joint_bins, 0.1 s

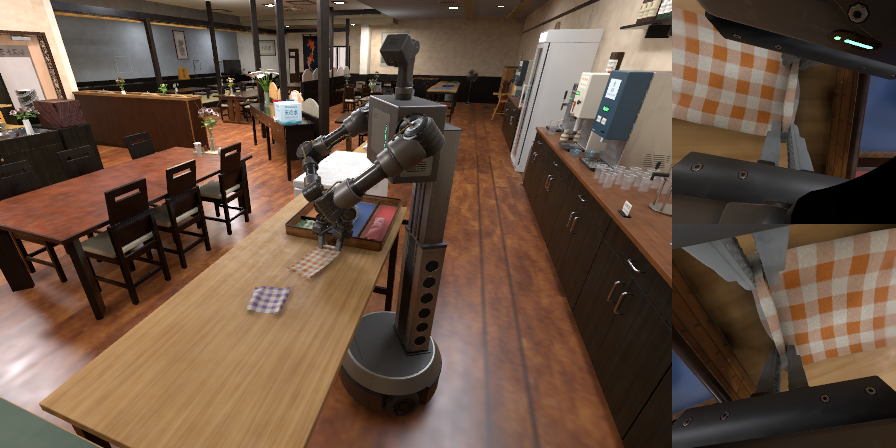R joints 57 21 -114 99 -53 -37 21, 346 -133 13, 6 7 -100, 63 77 9, 10. L joints 50 -9 -112 88 -66 -48 142, 272 -74 28, 15 -12 -98, -66 -75 0, 11. Torso joints 922. Base. Camera 533 1261 841, -16 -88 -45, -98 18 0

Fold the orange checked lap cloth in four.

129 126 128 127 122 131 133 13 128 128 128 128 127 128 129 14 128 128 128 128
